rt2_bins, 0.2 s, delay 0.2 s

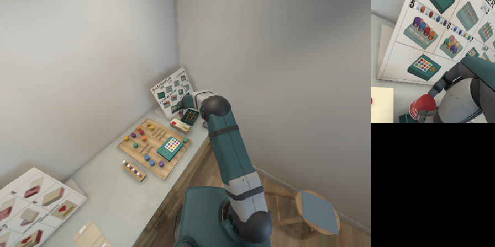R 683 330 108, 0 0 -100, 89 45 0, 15, tips 15 27 124, 16 70 126, 6 44 65. Base. Head 9 51. Camera 15 185 815, 62 10 -78, 16 -99 0

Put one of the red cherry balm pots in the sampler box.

0 128 128 123 128 128 128 254 128 128 128 128 128 128 128 128 128 128 128 128 128 128
